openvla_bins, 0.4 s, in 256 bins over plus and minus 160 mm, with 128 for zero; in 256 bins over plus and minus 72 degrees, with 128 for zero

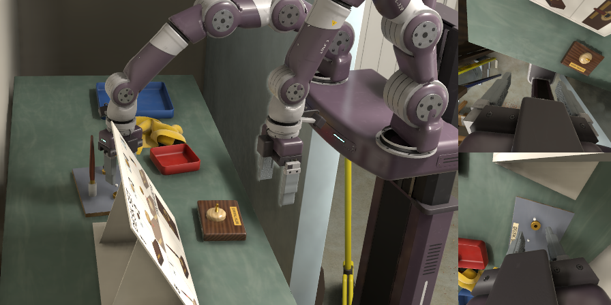R -262 54 1833, -8 88 47, -71 27 -65, 45. L 96 68 1564, -8 88 46, -37 -46 81, 94. Base. Camera 1847, 8 -88 -46

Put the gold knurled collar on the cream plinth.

125 142 136 127 128 128 122 128 128 128 128 128 128 255 128 128 128
